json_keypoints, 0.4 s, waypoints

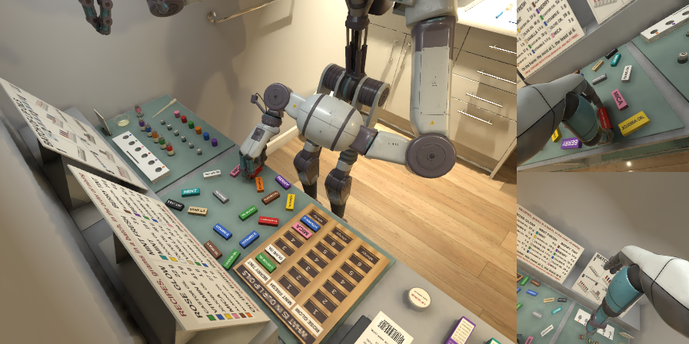R 696 -121 547, 0 0 -100, 100 0 0, 119, tips 21 -13 152, 30 130 154, 6 130 155. L 505 16 32, 0 0 -100, -99 -15 0, 34, tips 22 -21 153, 22 -95 155, 9 -54 92. Camera 1001 578 782, -47 -52 -71, -71 70 -4
{"right": {"points": [696.4, -121.0, 666.8, 626.8, -120.9, 546.9, 765.8, -121.0, 546.7], "thumb": [21.3, -13.5, 151.9], "index": [30.0, 129.6, 153.6], "middle": [5.7, 130.3, 154.5]}, "left": {"points": [505.0, 15.9, 151.6, 478.4, 11.7, 31.6, 531.5, 19.6, 31.5], "thumb": [21.5, -20.8, 153.2], "index": [21.7, -95.4, 154.8], "middle": [8.5, -54.3, 91.6]}}

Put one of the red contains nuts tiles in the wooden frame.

{"right": {"points": [696.6, -121.1, 666.7, 626.9, -120.9, 546.8, 765.9, -121.0, 546.6]}, "left": {"points": [505.5, 18.2, 172.8, 486.7, 15.6, 52.8, 524.1, 20.5, 52.8], "thumb": [21.8, -36.2, 151.0], "index": [22.9, -80.8, 152.6], "middle": [8.5, -53.8, 84.8]}}
